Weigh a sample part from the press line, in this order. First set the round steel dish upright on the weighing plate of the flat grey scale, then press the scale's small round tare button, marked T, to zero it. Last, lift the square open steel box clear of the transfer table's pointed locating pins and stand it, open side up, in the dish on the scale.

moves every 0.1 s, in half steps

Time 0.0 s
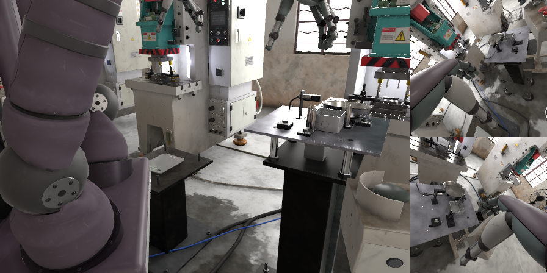C521 R551509428500600500599500516114t515476637i521609641m504609641r487610636l472611618e471463345 L475499506500600500401500484114t515524637i521391641m504391641r487390636l472389618e382467448

R497498497 L499498498t500499500i500501500m500501500r500501500l500501500
R497498484 L507502496497496500500t500497501i500502500r500503500l500503501
R493498464 L521508497496490501500t500489503i500506501m500503500r500506500l500504502
R488498434 L541516496492480499500t500495502i500505500m500505500l500504502
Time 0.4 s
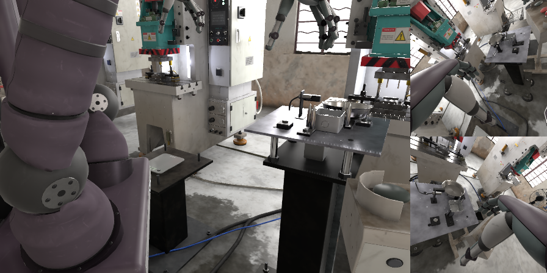C521 R550509425500600500599500516114t515476637i521609641m504609641r487610636l472611618e470463344 L477499506500600498402499481109t515518639i521395641m504393640r487394636l472392620e382467448

R483498404 L563526496489470499500t500497501i500504500m500505500r500505500
R478498379 L577532495484462500500t500499500i500503500m500505500r500505500l500505501
R475498363 L588538495483458502500t500496500i500504500m500505500r500505500l500505500
R473498355 L594540496482454500500t500496500i500504500m500505500r500505500l500504500
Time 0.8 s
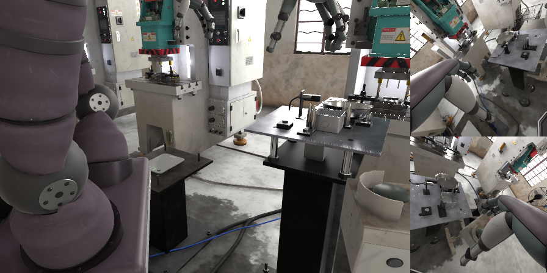C521 R547509407500600500599500516114t515476637i521609641m504609641r487610636l472611618e462460332 L489504505500599490407496462100t515514640i521400641m504399640r488400636l472399621e390464448

R472498353 L597542496482452500500t500496500i500505500m500505500r500505500l500504499
R472500350 L598542495482452500500t500497500i500504500m500505500r500505500l500504500
R472500350 L598542495482452500500t500497500i500505500m500505500r500505500l500505500
R473500357 L598542495480454498500t500497500i500504500m500505500r500505500l500505500
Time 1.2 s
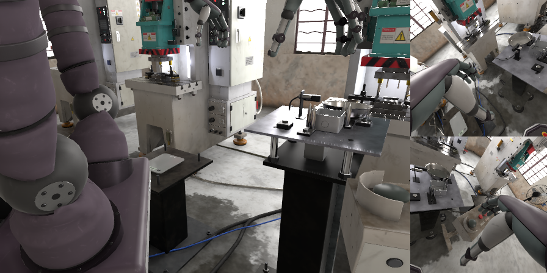C521 R543509384500600500599500516114t515476637i521609641m504609641r487610636l472611618e449461318 L504511504503598480420490440090t515510640i521405641m504406640r488407636l472404621e401460451

R473500370 L597542496480452498500t500496500i500505500m500505500r500505500l500505500
R477500393 L597542496480452498500t500492500i500504500m500505500r500505500l500505500
R482498418 L597542496482452500500t500496500i500505500m500506500r500505500l500505500
R487498445 L597542496482452500500t500492500i500504500m500505500r500505500l500505500
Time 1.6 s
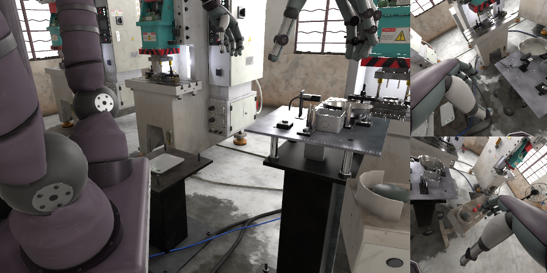C521 R540509368500600500599500516114t515476637i521609641m504609641r487610636l472611618e438463309 L520518503509595471438483423077t515504640i521411641m504412640r488413636l472411621e413460457

L597542496482452500500i500506500m500506500r500505500l500505500
L595542495480452498500t500491500i500510500m500505500r500505500l500505500
L595542495480452498500t500496500i500506500m500506500r500505500l500505500
L594542493480452498500t500493500i500505500m500505500r500505500l500505500
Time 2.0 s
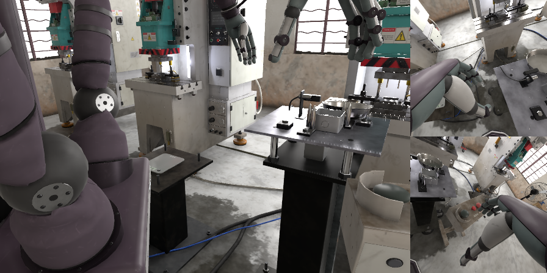C521 R539509365500600500599500516114t515476637i521609641m504609641r487610636l472611618e436463308 L536524502517592464460474412061t515496640i521420641m504419641r488419636l472418621e424462467

L594544493482452500500t500498500i500505500m500505500r500505500l500505500
L594544493482452500500t500493500i500505500m500505500r500505500l500505500
L595542495482452500500t500499500i500506500m500506500r500505500l500505500
L595542495480452498500t500492500i500506500m500505500r500505500l500505500
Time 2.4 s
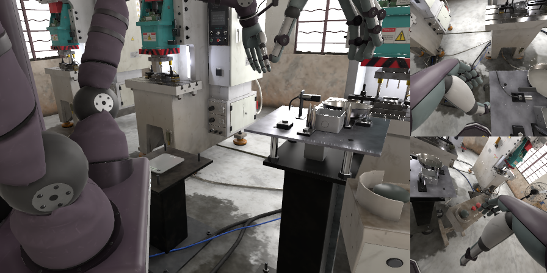C521 R539509365500600500599500516114t515476637i521609641m504609641r487610636l472611618e436463308 L552531502527588461483464408049t515491640i521426641m504426641r488426636l472424621e438467476

L595540495480452498500t500493500i500506500m500506500r500505500l500505500
L594542493480452498500t500492500i500506500m500505500r500505500l500505500
L594542490482452500500t500494500i500506500m500506500r500505500l500505500
L594542490482452500500t499498500i500506500m500505500r500505500l500505500e601560519
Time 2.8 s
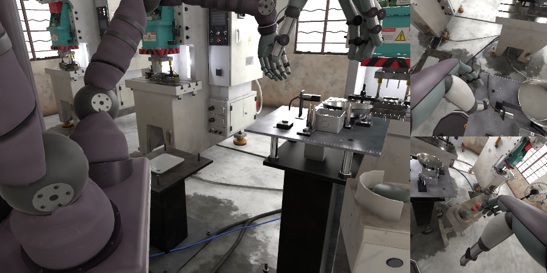C521 R539509365500600500599500516114t515476637i521609641m504609641r487610636l472611618e436463308 L567538501537584460507454411033t516482640i521434641m504433641r488432636l472430621e453474481

L595540487482452500500t499497500i500506500m500505500r500505500l500505500
L596540486482452500500t500500499i500501500m499500500r500505500l500504500
L595540485482452500500t501492498i500504498m500502499
L591538483482454500500t500499500i500501500m500501500
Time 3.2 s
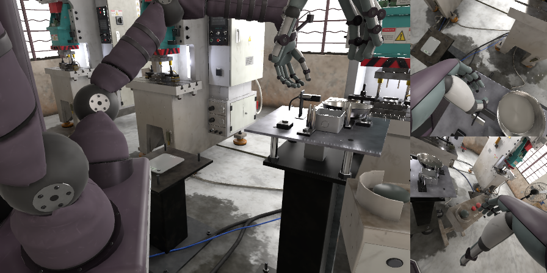C521 R539509365500600500599500516114t515476637i521609641m504609641r487610636l472611618e436463308 L583544499547580462529446421025t515477639i521439640m504436640r488438636l472435621e469484482

L582534482482458500500t500494499i500505499m500503499
L568526484486466499500t500489498i500507498m500503499
L554518486489474499500t499500500i500499500m500500501
L533512490494482500500t500504501m500500501
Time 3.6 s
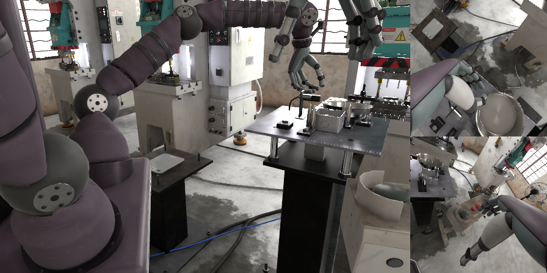C521 R540509365500600500599500516114t515476637i521609641m504609641r487610636l472611618e436463308 L595548497554577465543440433017t515472638i521442639m504438640r488438636l472435621e482494478

Lm500500501
hold
L500498500
hold
R499500498
hold
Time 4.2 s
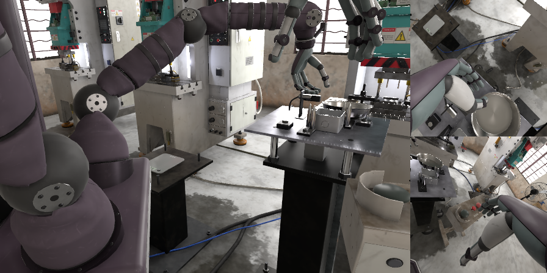C521 R539509365500600500599500516114t515476637i521609641m504609641r487610636l472611618e436463308 L596549497555577466545439434023t515477639i521439640m504438641r488438636l472435621e485497476

L499508496499500498500
L502522490
L505536485
L507542481499500498500
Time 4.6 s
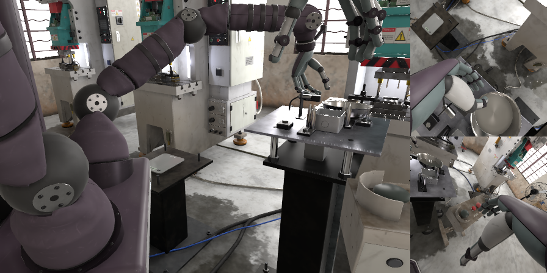C521 R540509365500600500599500516114t515476637i521609641m504609641r487610636l472611618e436463308 L597551496555576466545439435023t515477639i521439640m504438641r488438636l472435621e485497477

L509544479
L507542478e505512506
L507540481
L506536482
